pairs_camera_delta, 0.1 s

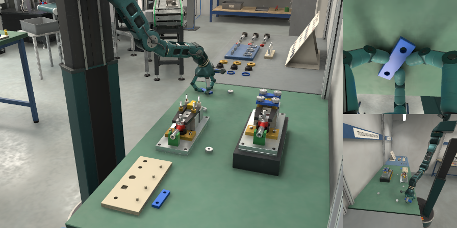R 165 -107 1848, 2 90 43, -73 31 -61, 27, tips 0 -27 136, 17 10 135, -16 9 135. Base. Camera 699, -2 -90 -43

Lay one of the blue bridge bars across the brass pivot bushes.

position x=+0 y=+0 z=+0 grip=-15 thumb thumb_x=+0 thumb_y=+7 thumb_z=-3 index index_x=-4 index_y=-4 index_z=-4 middle middle_x=+3 middle_y=-4 middle_z=-3 | base forward=+0 left=+0 turn_left=+0.0
